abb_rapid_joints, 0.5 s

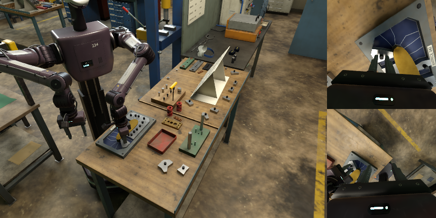R joints 125 46 -128 107 -72 20 -13, 477 -244 1081, 0 1 -100, -36 -93 -1, 59. L joints 93 0 -119 76 -63 10 -114, 486 -26 916, 0 0 -100, -98 18 0, 19. Torso joints 820. Base. Camera 1314 -316 1826, -64 43 -63, 57 82 -2
T_ROB_R: MoveAbsJ [125.4,45.5,-128.3,106.7,-71.5,19.6,-12.9], vmax, fine, tool0;
T_ROB_R: g_MoveTo 59.3;
T_ROB_L: MoveAbsJ [93.0,0.4,-118.8,75.5,-62.6,9.8,-113.6], vmax, fine, tool0;
T_ROB_L: g_MoveTo 19.5;
Set_torso [820.5];
Set_base [0.0,0.0,0.0];

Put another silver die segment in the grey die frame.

T_ROB_L: MoveAbsJ [99.9,15.7,-117.3,90.0,-65.4,9.3,-113.1], vmax, fine, tool0;
Set_base [-0.1,0.1,0.0];
